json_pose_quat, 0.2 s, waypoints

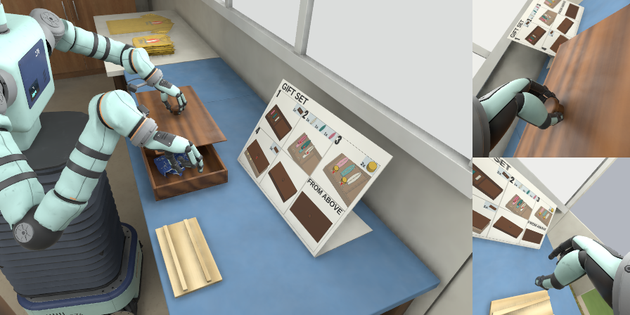R 508 -354 203, 28 -2 -96, 87 -41 26, 26, tips 12 13 105, 13 66 105, 5 37 62. L 472 78 110, 11 7 -99, -95 31 -8, 14, tips 13 -25 104, 20 -52 105, 4 -51 104. Base. Camera 522 -921 677, 13 78 -62, 99 -15 2
{"right": {"position": [0.508, -0.354, 0.203], "rotation": [0.084, 0.832, 0.535, 0.116], "gripper": 0.026, "thumb": [0.012, 0.013, 0.105], "index": [0.013, 0.066, 0.105], "middle": [0.005, 0.037, 0.062]}, "left": {"position": [0.472, 0.078, 0.110], "rotation": [0.064, -0.587, 0.807, -0.006], "gripper": 0.014, "thumb": [0.013, -0.025, 0.104], "index": [0.020, -0.052, 0.105], "middle": [0.004, -0.051, 0.104]}, "base": [0.000, 0.000, 0.000]}

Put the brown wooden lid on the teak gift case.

{"right": {"rotation": [0.083, 0.832, 0.535, 0.117], "thumb": [0.013, 0.013, 0.105], "index": [0.012, 0.066, 0.105]}, "left": {"position": [0.468, 0.053, 0.109], "rotation": [0.063, -0.587, 0.807, -0.007], "gripper": 0.000, "thumb": [0.015, -0.047, 0.096], "index": [0.018, -0.040, 0.100], "middle": [0.004, -0.041, 0.100]}}
